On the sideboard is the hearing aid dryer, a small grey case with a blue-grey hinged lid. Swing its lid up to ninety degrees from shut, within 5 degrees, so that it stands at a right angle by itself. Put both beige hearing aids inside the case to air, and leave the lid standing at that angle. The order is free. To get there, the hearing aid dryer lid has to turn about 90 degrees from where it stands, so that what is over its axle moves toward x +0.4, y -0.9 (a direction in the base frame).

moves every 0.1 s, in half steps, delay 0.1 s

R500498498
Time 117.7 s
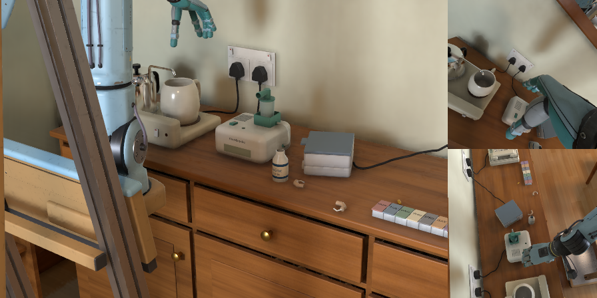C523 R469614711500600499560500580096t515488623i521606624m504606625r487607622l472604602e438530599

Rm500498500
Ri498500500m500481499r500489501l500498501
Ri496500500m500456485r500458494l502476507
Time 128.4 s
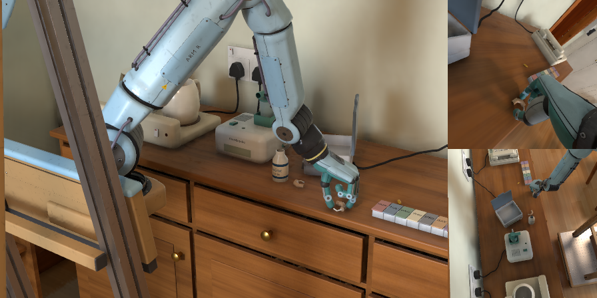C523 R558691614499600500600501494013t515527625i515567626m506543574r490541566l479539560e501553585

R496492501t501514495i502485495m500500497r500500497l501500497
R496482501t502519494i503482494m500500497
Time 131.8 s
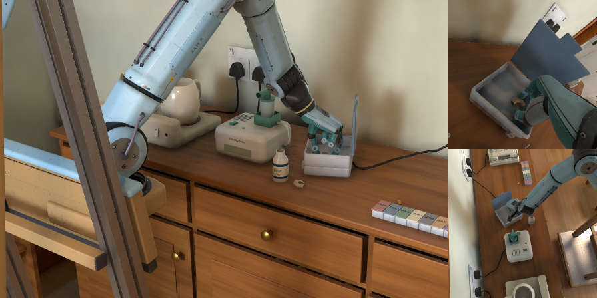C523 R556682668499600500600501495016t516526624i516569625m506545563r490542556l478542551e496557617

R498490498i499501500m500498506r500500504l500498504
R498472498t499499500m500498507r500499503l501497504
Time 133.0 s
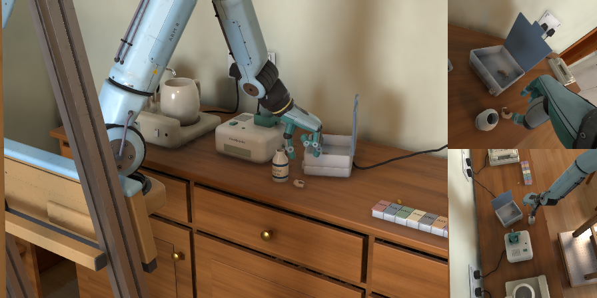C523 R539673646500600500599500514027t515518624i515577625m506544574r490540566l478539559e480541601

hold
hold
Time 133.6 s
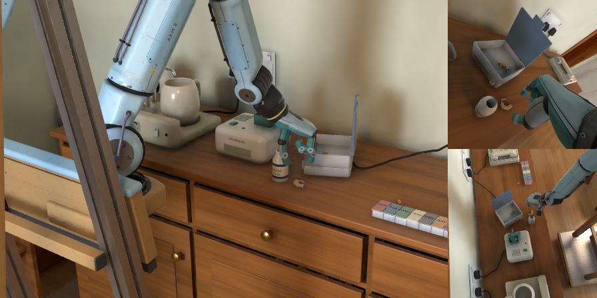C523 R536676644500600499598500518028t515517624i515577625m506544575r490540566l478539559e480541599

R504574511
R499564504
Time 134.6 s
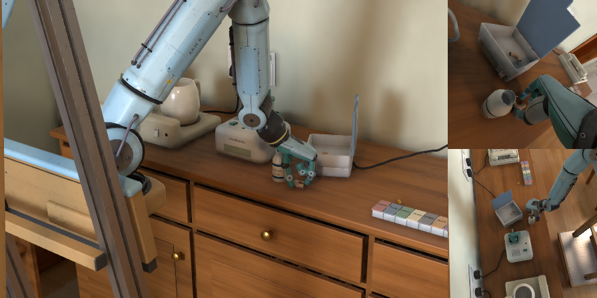C523 R537691646500600499598500520013t515528625i515567626m506544575r490540566l478539559e497552602

R498484498t502517494i503480493
R498466498t502518494i503483494m500500497r500500497l501500497
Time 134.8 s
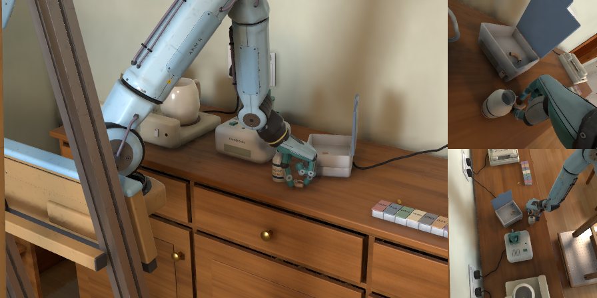C523 R537691646500600499598500520012t515527624i515566625m506544573r490540564l479540558e497552602

R496450501t502520494i503481494m500500497r500500497
R498432500m500500497l500500498
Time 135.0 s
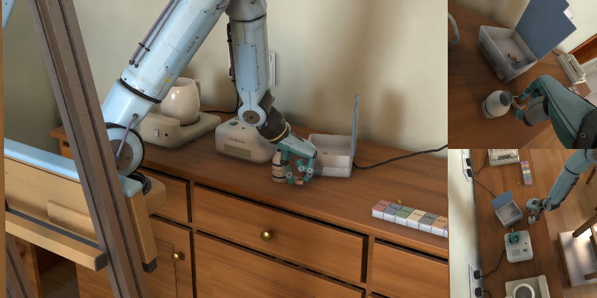C523 R537688645500600499598500520012t515528624i516565625m506544571r490540563l479540557e495551602

R500420500m500500497r500500497l500500498
R502422498m500500497r500500497l500500498
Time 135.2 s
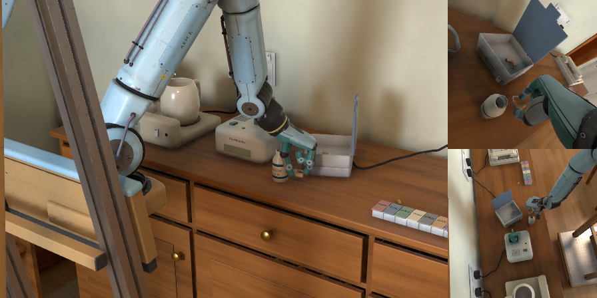C523 R537682646500600499598500520011t515528624i515565625m507544569r490540561l479540555e490547601

R502434498
R500458498m500500497r500501497l500501498
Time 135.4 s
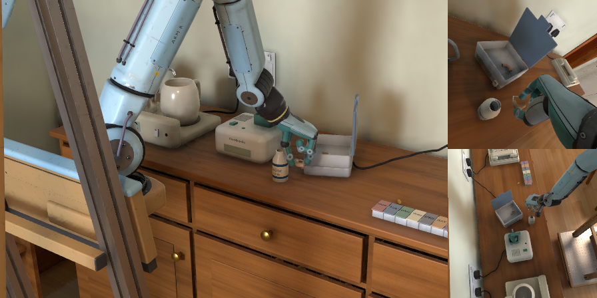C523 R537675645500600499598500520011t515528624i515566625m507544567r490540559l479540554e483543600

hold
Rm500500497l500501498
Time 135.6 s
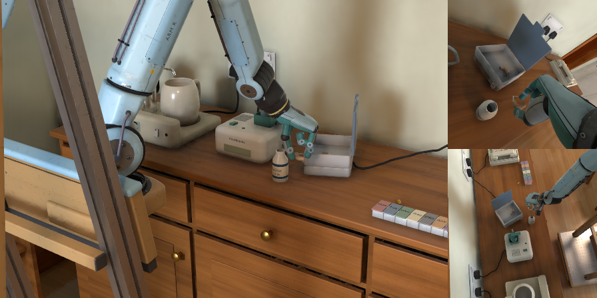C523 R537672645500600499598500520011t515528624i515566625m507544565r491541558l479540553e479540599

Rm500501498r499501499
hold
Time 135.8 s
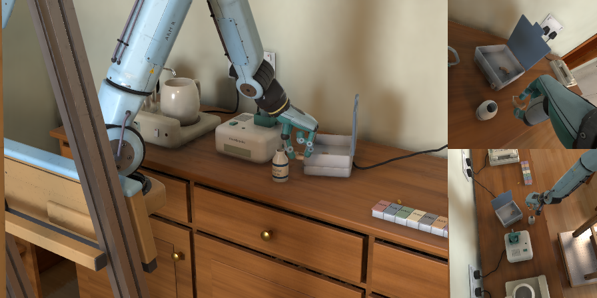C523 R537672645500600499598500520011t515528624i515566625m507544564r491541557l479541552e478540599

R500498502
R512496518t501519494r500502499l500501499
R528494539500504500500
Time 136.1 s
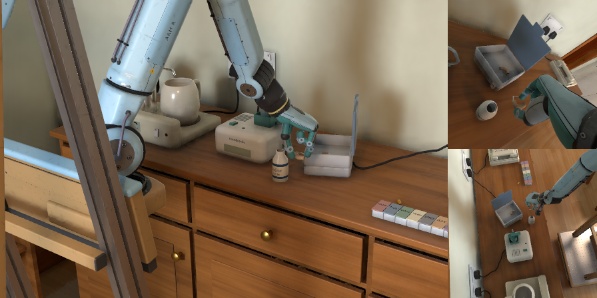C523 R537672645500600499598500520012t515528624i515566625m507545563r490542556l478541551e478540599

R545490567500516500500
R555488587500526500500
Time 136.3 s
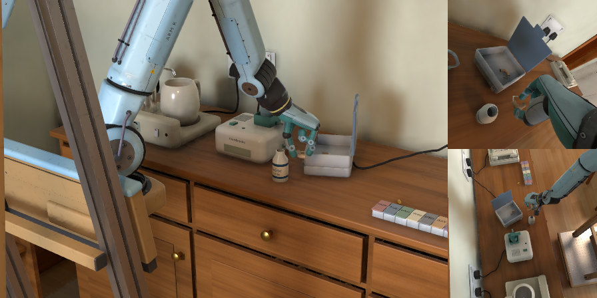C523 R539671648500600499598500519012t515528624i515566625m507545563r490543556l478542551e479541600

R560492602500528500500
R563500608500526500500
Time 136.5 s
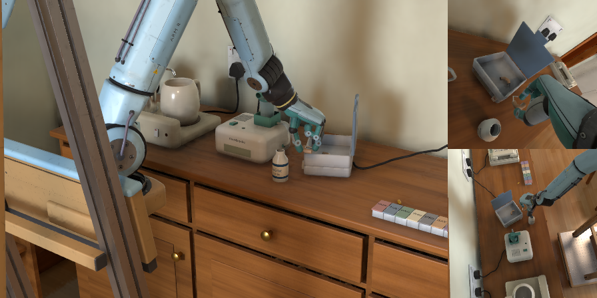C523 R544671655500600499599500513012t515528624i515566625m507545563r490543556l478542551e481543605

R566512610500522500500
R565522604500518500500
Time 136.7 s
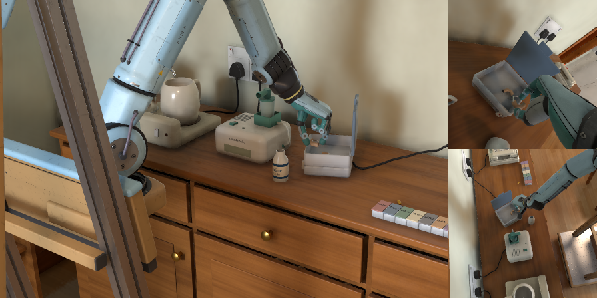C523 R550671664499600499600501504012t515528624i515566625m507545563r490543556l478542551e486547610

R550536580500514500500
R531546553
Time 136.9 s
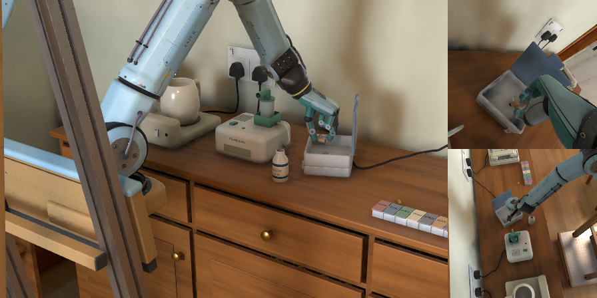C523 R556672674499600499600501498012t515528624i515566625m507545563r490543556l478542551e491553616

R511546526502504498500
R502538510t501514496i502485496
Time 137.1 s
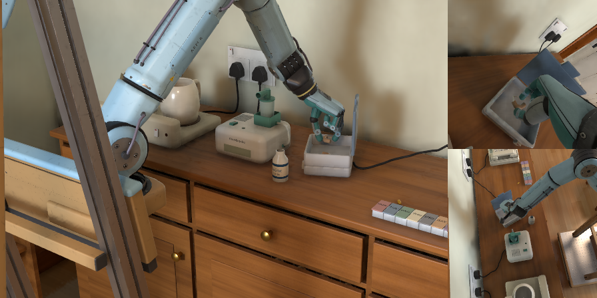C523 R559676679498600499600502495012t515528624i515566625m507545563r490543556l478542551e495558621

R496524503t501505499i501495499e510516510
R498512498t500499500i500501500
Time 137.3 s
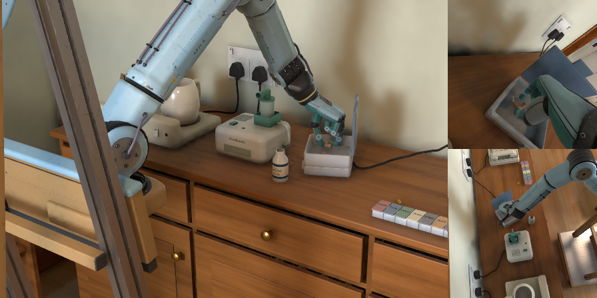C523 R560680681499600499600501495012t515528624i515566625m507545563r490543556l478542551e496560624

R498504498
Rt500499500
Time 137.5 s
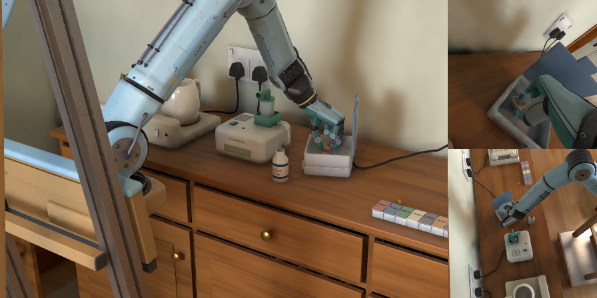C523 R560682681499600500600501495014t515527624i515567626m507545563r490543556l478542551e497561624

Ri500501500
Rt500497500i500503500
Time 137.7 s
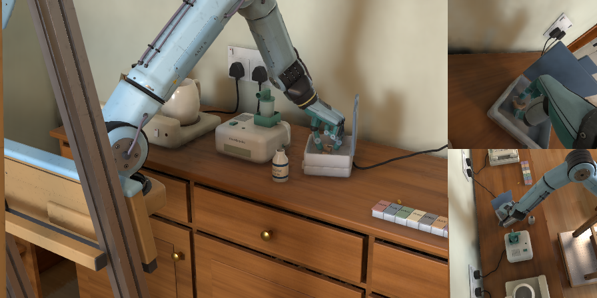C523 R560682681499600500600500495015t515526624i515568626m507545563r490543556l478542551e497562624

Rt500496500i500504500
Rm500499502r500499501l500499501
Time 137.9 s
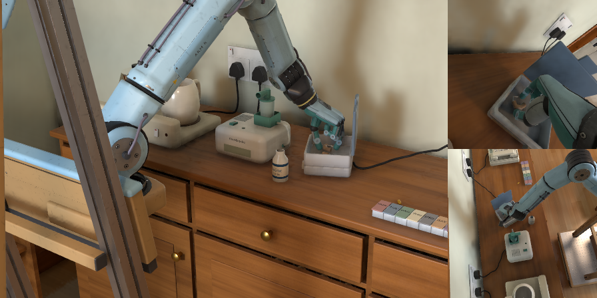C523 R559682681500600500600500495016t515526624i515569626m507545563r490543556l478542551e497562624

Rm500499505r500499502
R498494498m500498507r500498506l500499504
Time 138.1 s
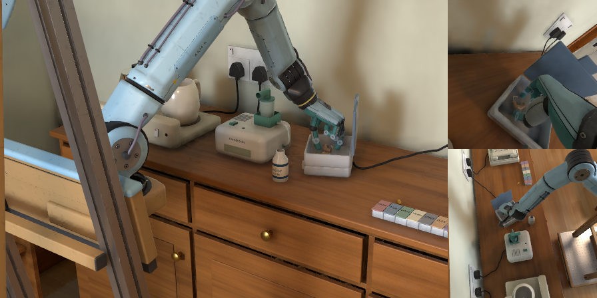C523 R559682681500600500600500495020t515523624i515571626m507545564r490543556l478542551e497562624

R498480500m500499507r500499504l501497505
R498460498m500500506r500499506l501498506
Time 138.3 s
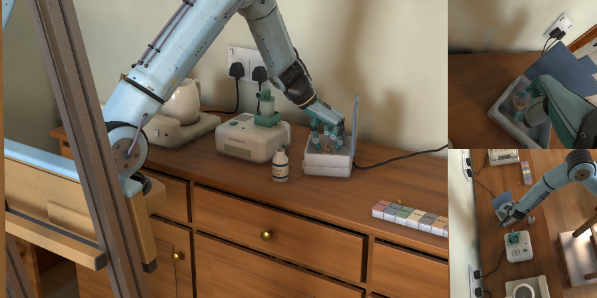C523 R559682681500600500600500495020t515522624i515572626m507544568r490542558l478541552e497561624

R493432495r500499505
R484414489r500498503l500501503
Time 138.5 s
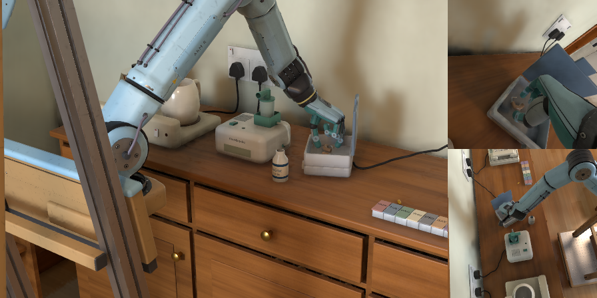C523 R559680681500600500600500495020t515522624i515572626m507543572r490541562l478539556e496560623

R468402482r500500502l500500502
R451406477r500500501e444440452
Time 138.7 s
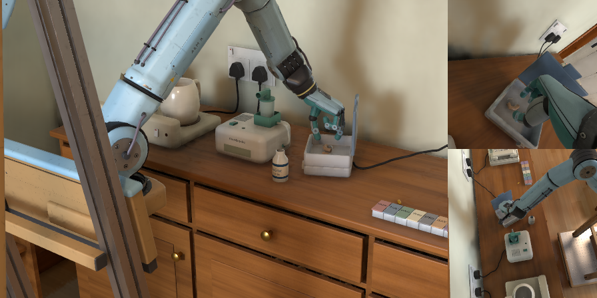C523 R559673680500600500600500495020t515522624i515572626m507543574r490540565l478539558e493556620

R436412474e438440451
R427426471
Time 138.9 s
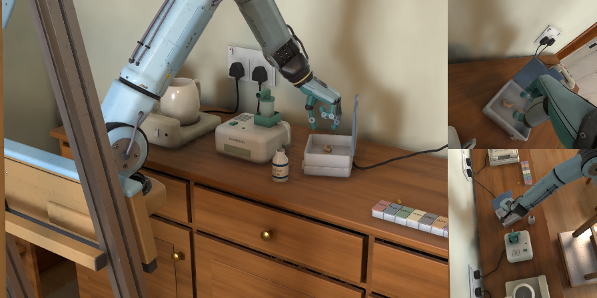C523 R555665679500600500600500495020t515522624i515572626m507543574r490540566l478539560e488551616

R432440472
R446454476
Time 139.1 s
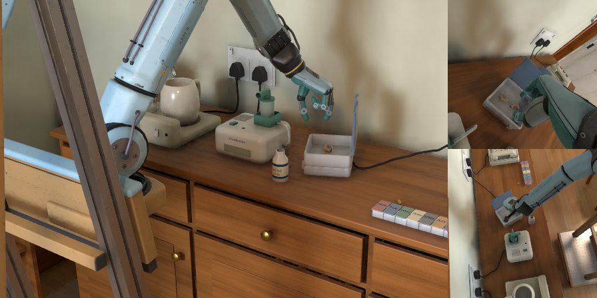C523 R549658676500600500600500495020t515522624i515572626m507543574r490540566l478539560e483546612

R466472484
hold
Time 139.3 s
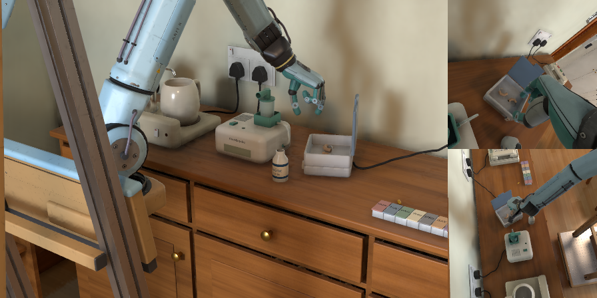C523 R544654674500600500600500495020t515522624i515572626m507543574r490540566l478539560e478542609

hold
hold
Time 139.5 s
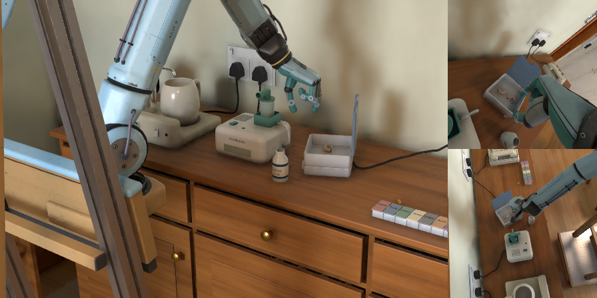C523 R542652673500600500600500495020t515522624i515572626m507543574r490540566l478539560e476541608

hold
hold
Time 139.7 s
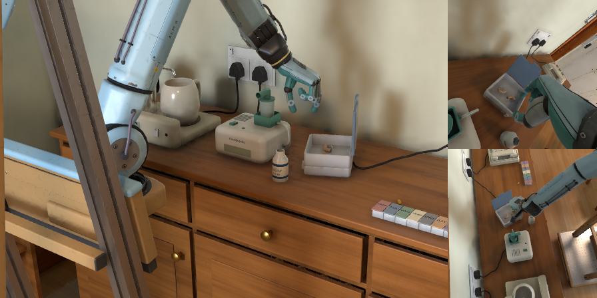C523 R542652673500600500600500495020t515522624i515572626m507543574r490540566l478539560e476541608

hold
hold
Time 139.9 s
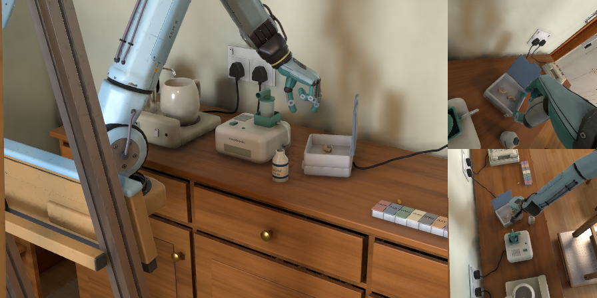C523 R542652673500600500600500495020t515522624i515572626m507543574r490540566l478539560e476541608

hold
hold
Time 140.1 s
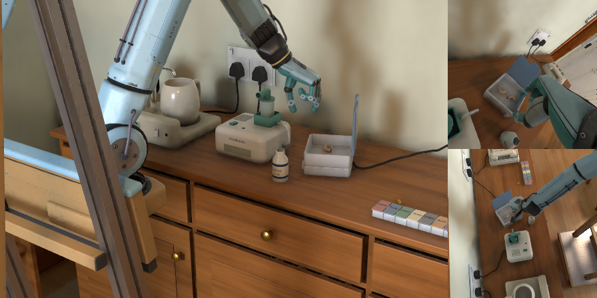C523 R542652673500600500600500495020t515522624i515572626m507543574r490540566l478539560e476541608

hold
hold
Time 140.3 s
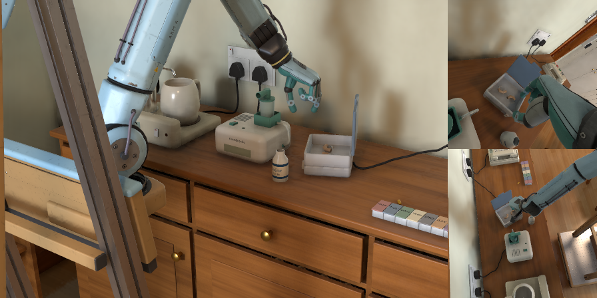C523 R542652673500600500600500495020t515522624i515572626m507543574r490540566l478539560e476541608

done
